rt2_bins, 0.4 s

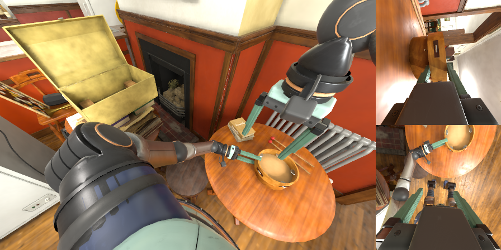R 342 61 1125, 0 0 -100, 0 -100 0, 80. L 548 36 777, 42 -91 1, -1 1 100, 41. Camera 93 58 1374, 45 49 -74, 74 -68 0

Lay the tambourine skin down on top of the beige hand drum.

0 128 128 128 128 128 128 0 128 128 129 129 127 128 56
